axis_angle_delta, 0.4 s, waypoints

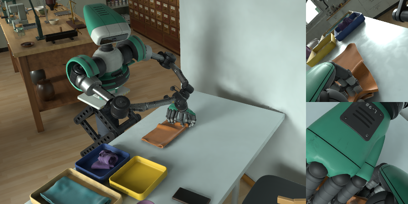R 479 134 17, -1 -19 -98, 8 98 -19, 10, tips 17 41 120, 21 64 124, 4 68 124, -13 69 122, -28 71 109. L 386 139 19, -2 -23 -97, 8 97 -23, 12, tips 16 -39 120, 20 -64 123, 4 -69 124, -13 -69 122, -27 -71 109. Base. Camera 1377 -1273 1075, -55 69 -47, 80 60 -6

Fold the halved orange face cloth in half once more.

right position: 0.0 -0.5 -0.2; rotation: -1.00 -0.04 0.01 1.8; gripper: 1.4; thumb: -0.1 -0.5 0.3; index: 0.0 -0.1 0.0; middle: 0.0 -0.3 0.1; ring: 0.0 -0.6 0.0; little: 0.0 -0.6 0.0
left position: -0.1 -0.6 -0.4; rotation: -1.00 0.02 -0.02 2.0; gripper: 1.0; thumb: 0.0 0.0 0.2; index: 0.0 0.3 0.1; middle: 0.0 0.5 0.1; ring: 0.0 0.6 0.0; little: 0.0 0.6 0.0
base: 0.0 0.0 0.0
